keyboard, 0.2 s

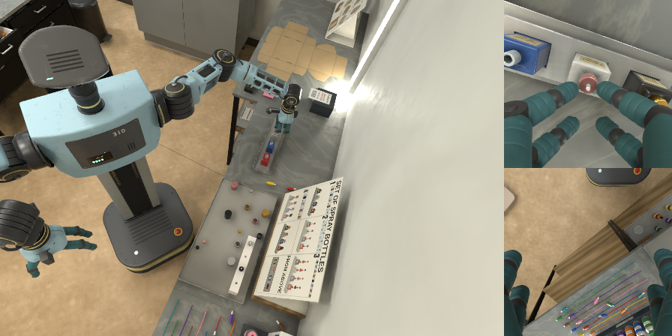R -369 799 190, 0 100 0, 85 0 52, 112, tips 19 -66 131, 19 66 131, -19 66 131, -19 -66 131. L 277 1098 863, 0 100 0, 2 0 100, 15, tips 19 15 131, 19 -16 131, -19 -16 131, -19 15 131. Base. Camera 1198, 11 86 50, 99 -13 0

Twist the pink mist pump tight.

L> f1 x8
